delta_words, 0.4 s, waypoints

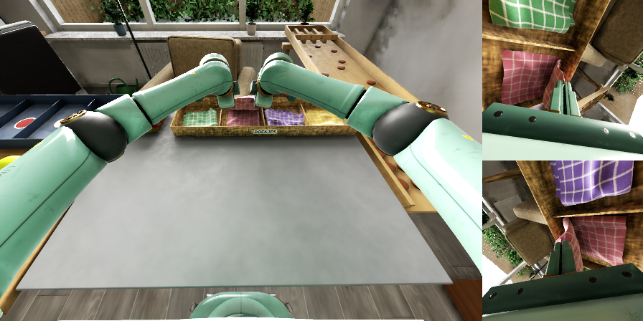R 63 333 569, -14 71 69, -12 68 -73, 2. L -40 334 566, 12 72 69, -13 -67 73, 2. Base. Head 0 52. Camera 1206, 0 78 62, 100 0 0

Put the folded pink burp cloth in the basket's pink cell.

R down 21 near 19 tipnear 5 ccw 1 close 2 L left 1 down 19 near 20 tipnear 5 cw 1 open 2 E500500
